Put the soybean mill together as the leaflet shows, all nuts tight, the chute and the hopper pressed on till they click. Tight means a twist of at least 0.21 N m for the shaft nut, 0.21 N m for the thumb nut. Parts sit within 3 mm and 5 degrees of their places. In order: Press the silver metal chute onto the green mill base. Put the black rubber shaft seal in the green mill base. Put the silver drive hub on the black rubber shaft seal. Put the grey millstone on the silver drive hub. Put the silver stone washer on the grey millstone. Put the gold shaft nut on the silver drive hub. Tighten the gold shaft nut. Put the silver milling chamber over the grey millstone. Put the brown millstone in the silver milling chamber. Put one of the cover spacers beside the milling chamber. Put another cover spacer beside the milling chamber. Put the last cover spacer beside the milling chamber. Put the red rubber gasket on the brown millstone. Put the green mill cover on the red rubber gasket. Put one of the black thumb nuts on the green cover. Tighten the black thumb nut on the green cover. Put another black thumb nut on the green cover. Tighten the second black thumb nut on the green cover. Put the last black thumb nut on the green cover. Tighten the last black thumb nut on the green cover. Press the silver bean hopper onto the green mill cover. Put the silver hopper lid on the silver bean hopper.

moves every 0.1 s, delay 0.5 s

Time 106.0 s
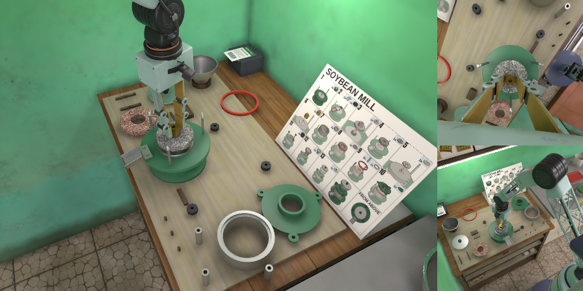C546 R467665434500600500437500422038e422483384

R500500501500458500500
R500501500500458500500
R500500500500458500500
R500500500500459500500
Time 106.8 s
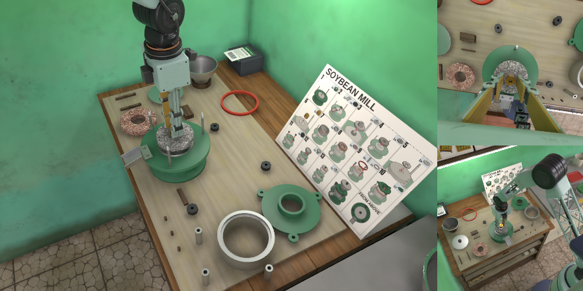C546 R467665434500600500553500415038e422483385

R500500500500459500500
R500500500500460500500
R500500500500460500500
R501500500500460500500
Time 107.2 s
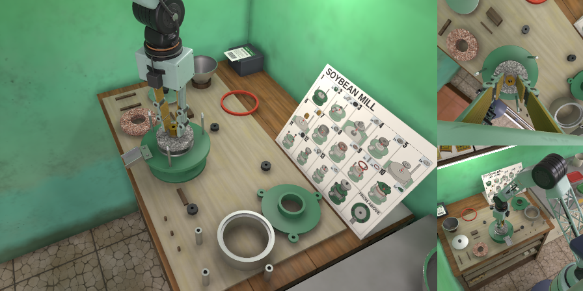C546 R467665434500600500592500461038e422483385

R500500500500459500500
R500500500500459500500
R500500500500460500500
R500499500500460500500
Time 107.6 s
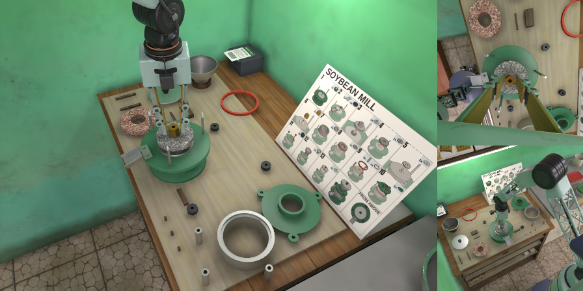C546 R467665434500600500598500521038e422483385

R501500500500459500500
R501500500500459500500
R500500500500460500500
R500500500500462500475
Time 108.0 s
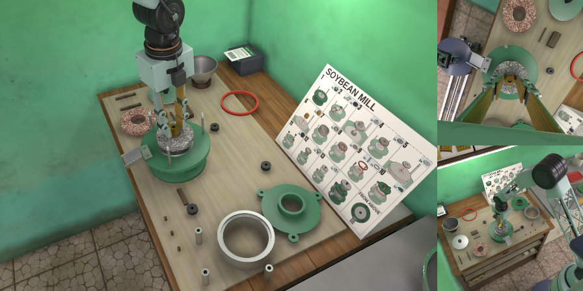C546 R467665434500600500569500573038e422483385

R500500500500475500500
R500500500500490500500
hold
hold
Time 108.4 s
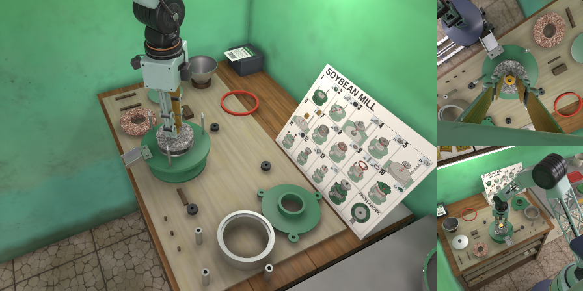C546 R468665434500600500515500599038e422483385

hold
hold
R499500500500517500500
R499500500500534500500
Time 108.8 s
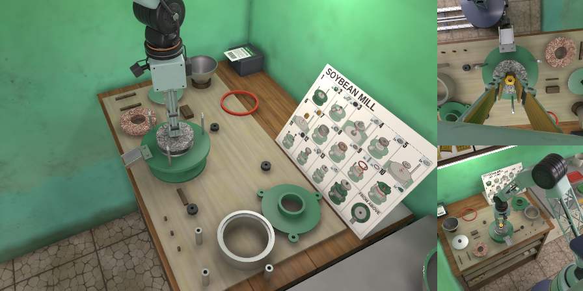C546 R467665434500600500478500597027e422483384

R499500500500541500500
R499500501500541500500
R499500501500541500500
R499500501500541500500
R499500501501541500500
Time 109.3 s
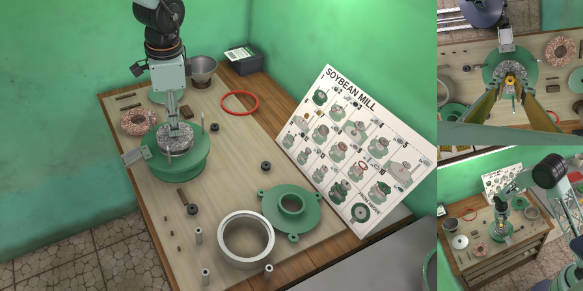C546 R467665434500600500486500599027e422483384

R499500501501541500500
R500500501501542500500
R500500501501543500500
R500500502501543500500
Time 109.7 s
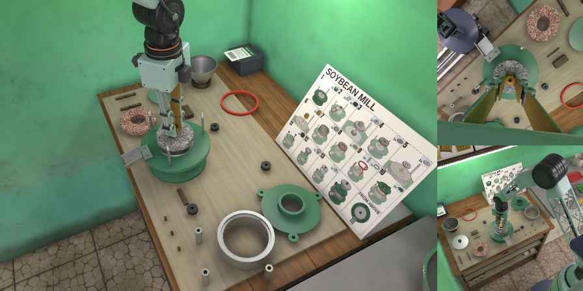C546 R467665433501600500545500589027e422483385

R500500502501542500500
R500499502501541500500
R500499502501541500500
R500500502501541500500
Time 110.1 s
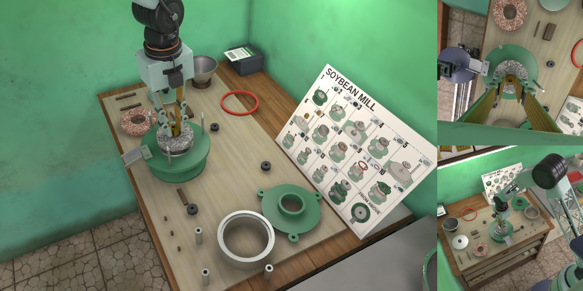C546 R467665433500600499588500548027e422483385

R500500502501542500500
R500500502501543500500
R501499502501543500500
R501499502501542500500
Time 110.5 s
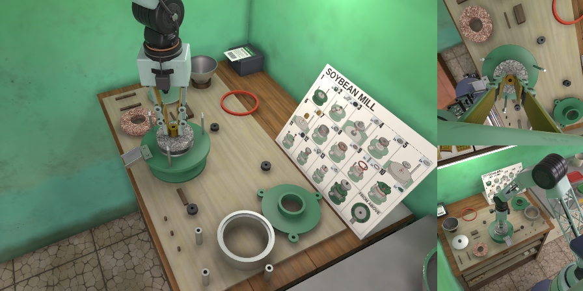C546 R467666433500600499599500489027e422483385

R501499502501541499500
R501499502500541499500
R501499502500541500500
R501499501501541500500
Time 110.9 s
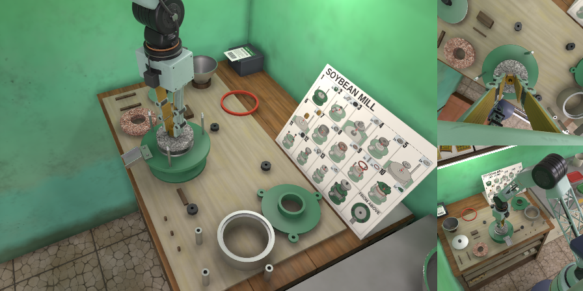C546 R467666433500600499575500434027e422483385

R501499501501542500500
R501500501501542499500
R501500501500541500500
R501500501500542500500
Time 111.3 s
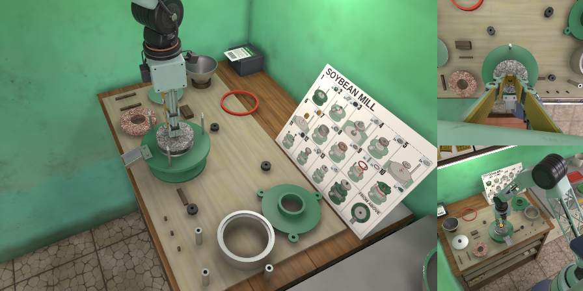C546 R467666434500600499524499403027e422483385

R501500500501543500500
R501500500500542500500
R501500500500541499500
R500500500500541499500
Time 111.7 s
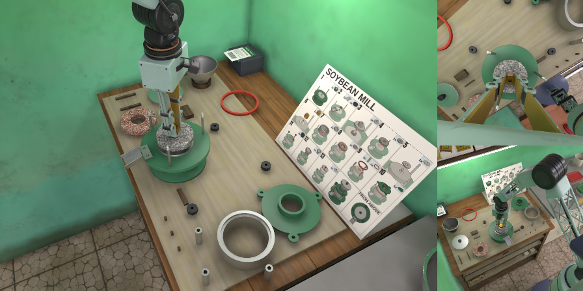C546 R467666434500600500464500407027e422483385

R500500500501541500500
R500500500501541500500
R500500500500540500500
R500500499499540500500
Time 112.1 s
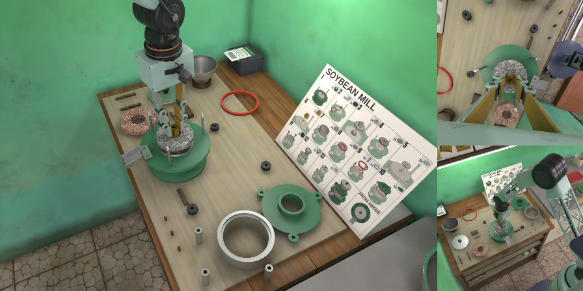C546 R467666434499600500416500445027e422483385

R500500499500539500515
R499500499500527500511
R499500499500511500500
hold
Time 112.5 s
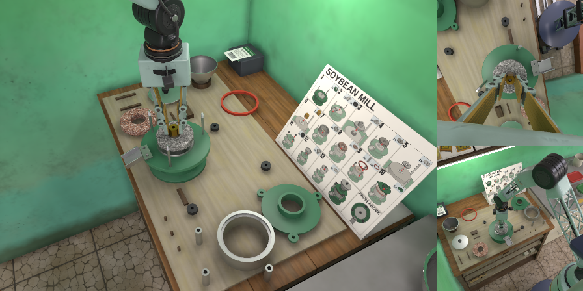C546 R467666434500600501400500502027e422483384

hold
R500500500500500500500
hold
hold
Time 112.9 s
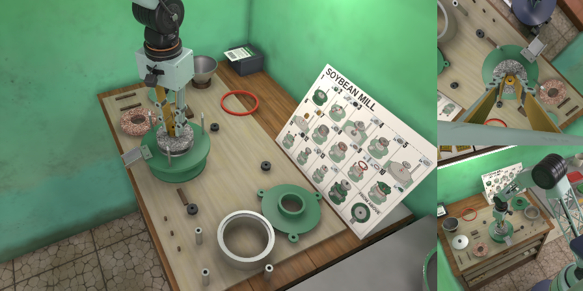C546 R467666434500600500415500552028e422483385

R500500500500482500500
R500500500500465500500
R500500500500458500500
R500500500500458500500
R500500500500457500500
R500500500500458500500
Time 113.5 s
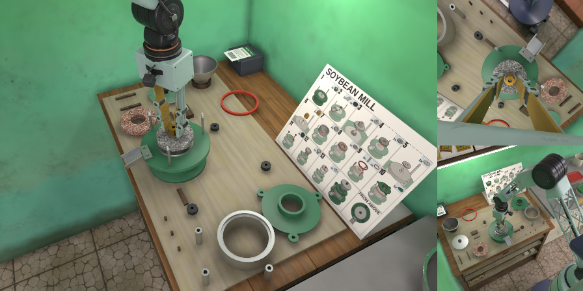C546 R467666434500600500416500554038e422483385

R500500500500459500500
R501500500500460500500
R501500500500460500500
R500500500500460500500
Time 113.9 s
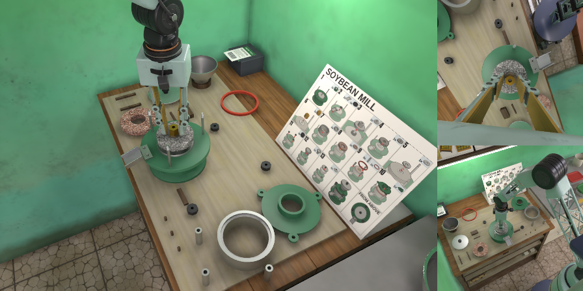C546 R467666434500600500400500501038e422483385

R500500500500459500500
R500500500500458500500
R500500500499458500500
R500500500499459500500
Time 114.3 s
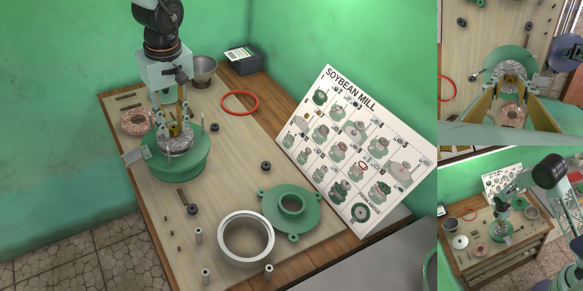C546 R467666434500600500418501443038e422483384

R500500501500459500500
R500500500500459500500
R500500500500458500500
R500499500500458500500
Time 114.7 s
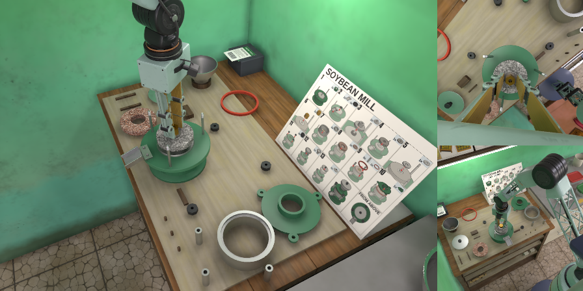C546 R467666434500600501466501406038e422483384

R500500500500458500500
R500500500500458500500
R500500501500458500500
R500500500500458500500
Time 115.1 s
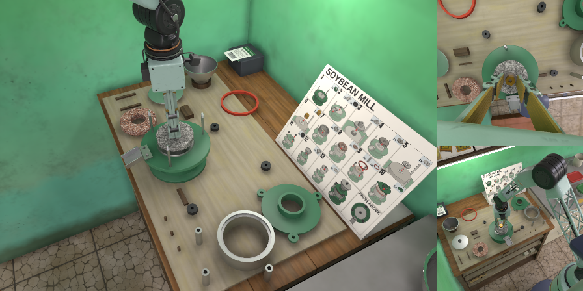C546 R467666434500600500526500403038e422483385

R500500500500458500500
R500500500500458500500
R500500500500457500500
R500500500500458500500
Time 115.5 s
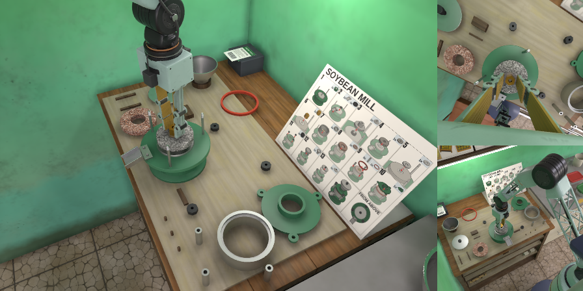C546 R467666434500600500577500437038e422483385

R500500500500459500500
R500500500500459500500
R500500500500459500500
R500500500500459500475
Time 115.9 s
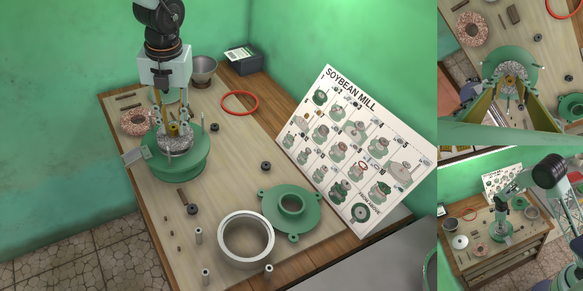C546 R467666434500600500600500502038e422483385

R500500500500469500500
R500500500500484500500
hold
hold
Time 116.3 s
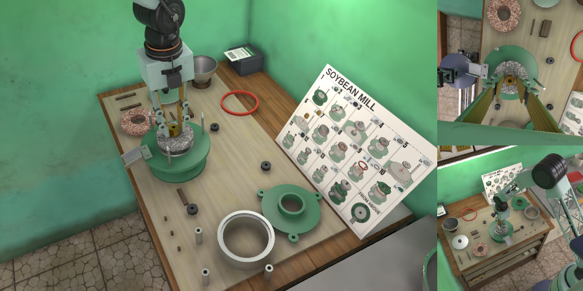C546 R467666434500600500585500553038e422483385

hold
hold
R500500501500518500500
R500500501500535500500
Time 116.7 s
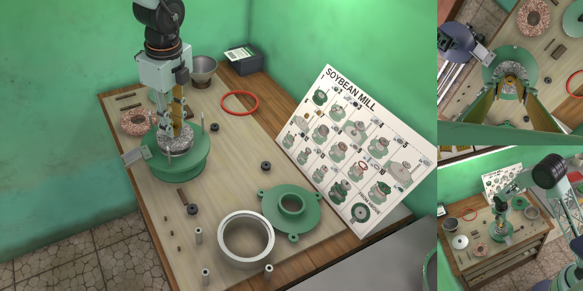C546 R467666434500600500554500584028e422483385

R500500500500543500500
R500500500500543500500
R500500500500543500500
R500500500500542500500
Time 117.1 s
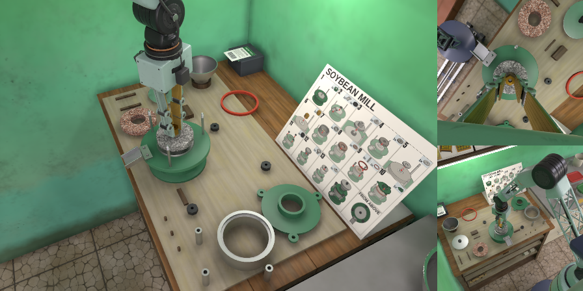C546 R467666434500600500555500583027e422483385

R500500500500541500500
R500500500500540500500
R500500500500540500500
R500500500500541500500
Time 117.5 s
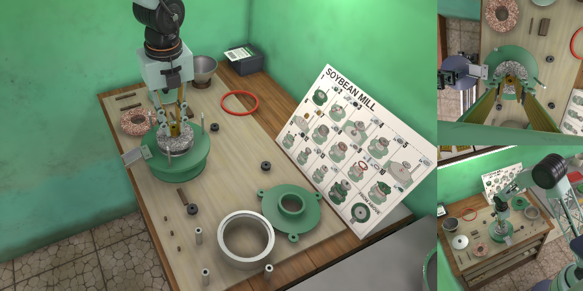C546 R467666434500600500593500536027e422483385

R500500500500541500500
R500500500500541500500
R500500500500540500500
R500500501500540500500
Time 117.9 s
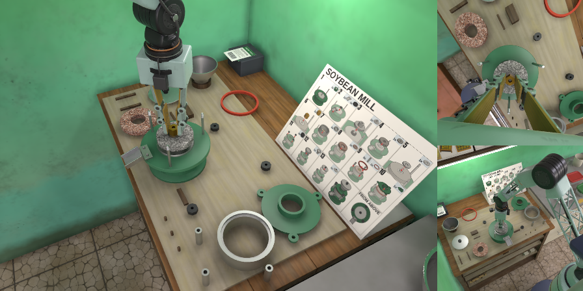C546 R467666434500600500597500476027e422483385

R500500501500541500500
R500500501500541500500
R500500501500541500500
R500500501500541500500
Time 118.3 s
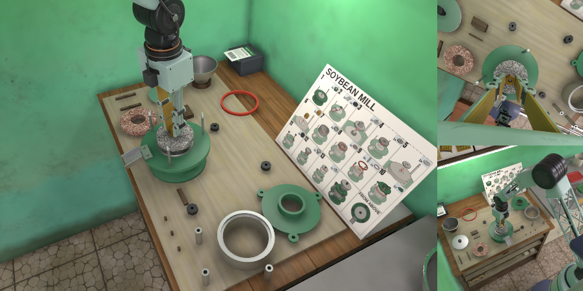C546 R467666434500600500566500425027e422483385

R500500501500541500500
R500500501500542500500
R500500501500542500500
R500500501500541500500
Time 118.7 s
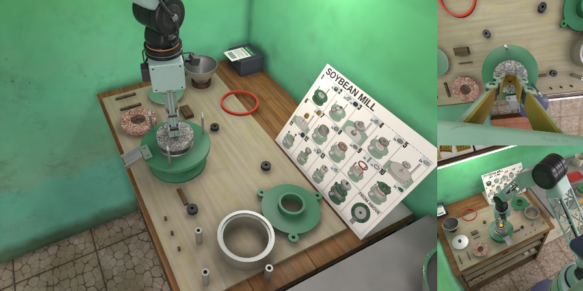C546 R467666434500600500512500401027e422483385

R500500501500541500500
R500500501500541500500
R500501501500542500500
R500501501501538500500
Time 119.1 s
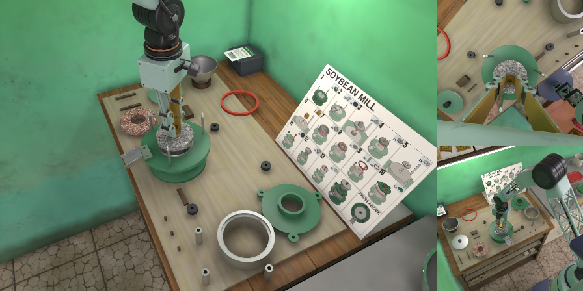C546 R467666434500600500453500412027e422483385

R500500500500485500500
hold
hold
hold
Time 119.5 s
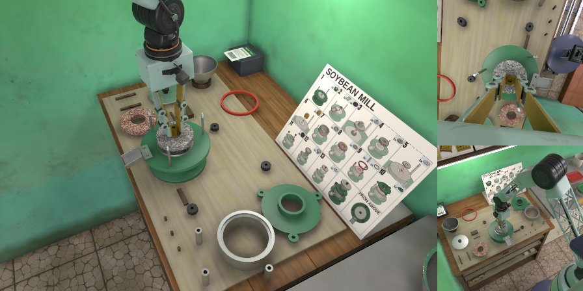C546 R467666434500600500411500454027e422484385

hold
R500500499500504500500
R501501499500509500500
R501501499500508500500
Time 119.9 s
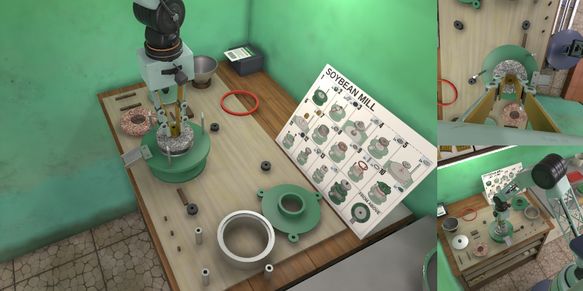C546 R467666434500600500413500450027e422484385

hold
R500501500
hold
R500501500500501500515
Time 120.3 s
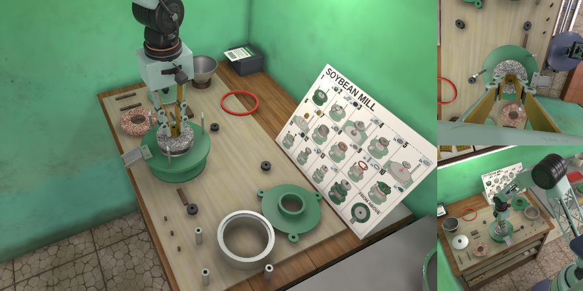C546 R467666434500600500412500453027e422484385

R500501500500501500514
hold
hold
hold
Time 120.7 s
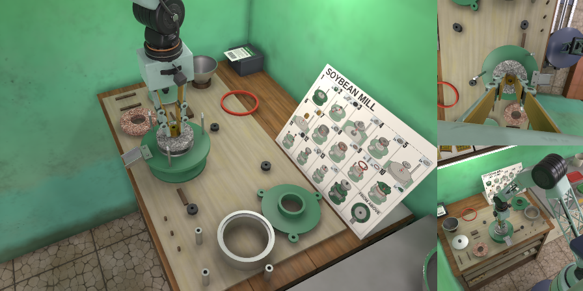C546 R467666434500600500410500457027e422484385

hold
hold
hold
R501485499
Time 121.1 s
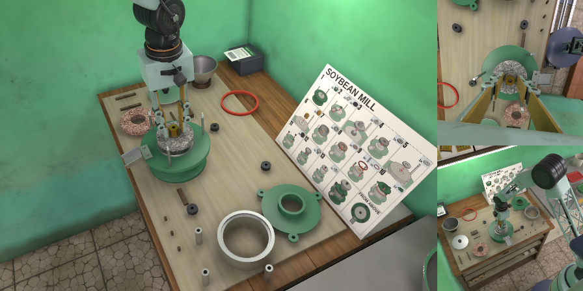C546 R467666434500600500409500458041e423484385

R503470496
R513465481
R524473465
R532486453
R534495448500500500532
R536508450
R536517452499500500540
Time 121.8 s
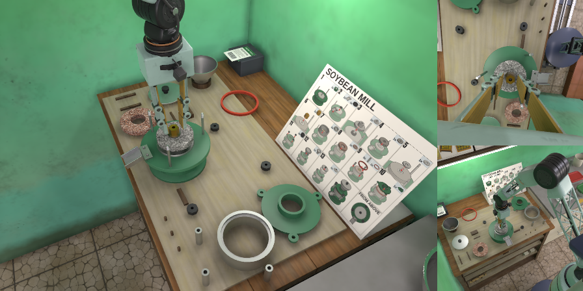C546 R467660433500600500409500458041e420480382

R533524454498500500540
R532528454498500499540
R530530454498500498540
R529531453499500498540
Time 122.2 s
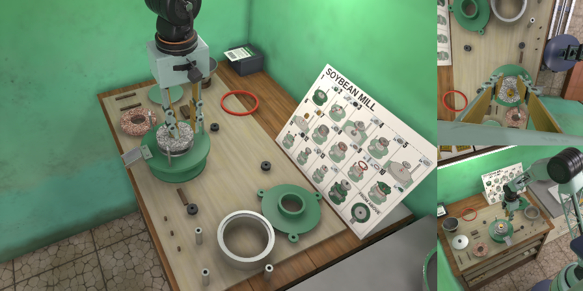C546 R479652416500600501409500458041e424475368

R529532453499500499540
R529532453499501499540
R527529457498501498531
R525525462
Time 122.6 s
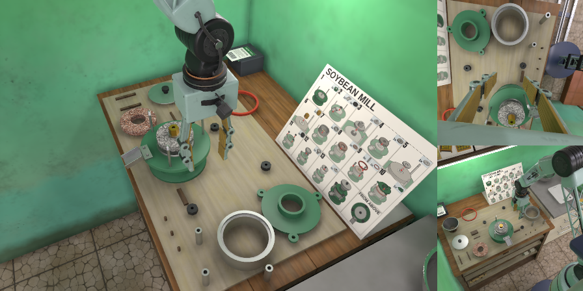C546 R493661396499600501410499457087e437480360

R522521469499500498500
R518518475
R512512482
R507507490
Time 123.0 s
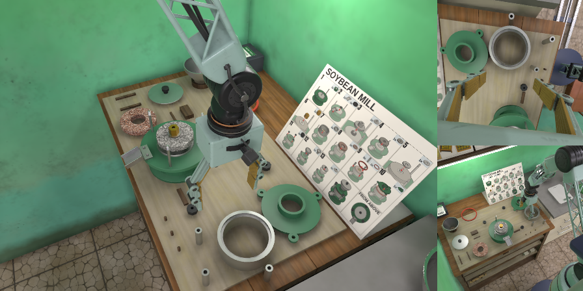C546 R506674377498600502409499458145e452488351

R504504495
hold
hold
hold
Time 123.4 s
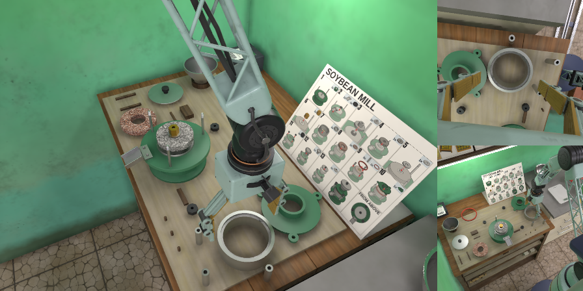C546 R515683364499600502409500458161e463495344

R499511501
R499521501
R500524500
R499516500
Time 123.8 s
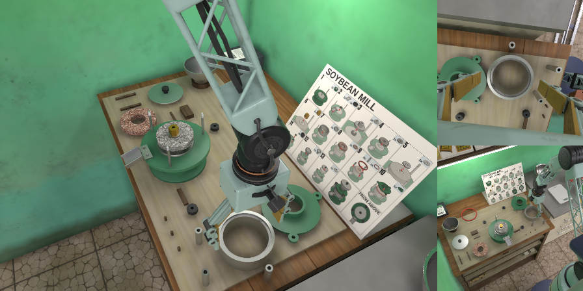C546 R517685361500600501409500458161e465496343

R500507500
hold
hold
R499500500500500500468
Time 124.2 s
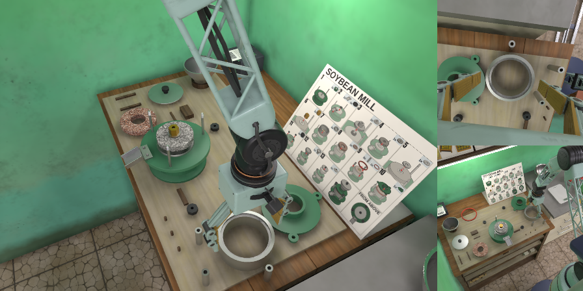C546 R517689361500600501409500458161e467499344

hold
hold
hold
hold
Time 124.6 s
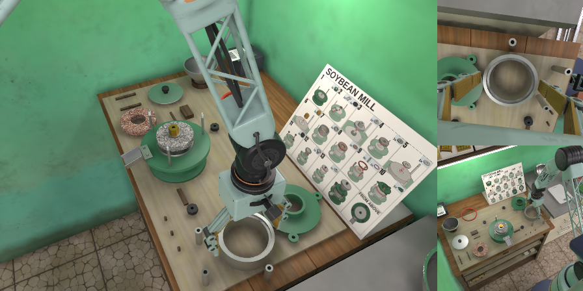C546 R517694361500600500409500458161e470502345

hold
hold
hold
R498485504500499500500
